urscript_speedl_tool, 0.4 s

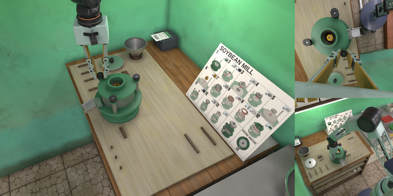R -206 644 781, 0 100 0, -99 0 -10, 29. Base. Camera 835, 0 72 70, 100 0 0

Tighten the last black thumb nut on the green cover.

speedl(in_tool([0.000, 0.000, 0.001, 0.00, 0.00, 1.18]), a=5)
rq_move(197)
set_base([0.000, 0.000, 0.000])
